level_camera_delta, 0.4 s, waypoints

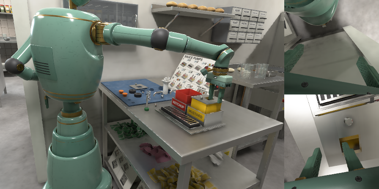R 365 292 863, 0 100 0, -48 0 88, 44. L -601 560 1296, -1 100 2, -100 -1 -1, 110. Base. Camera 1271, 2 32 95, 100 -5 0

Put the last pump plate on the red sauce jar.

R473454534500489500504 L500500500500500499500 B500500500
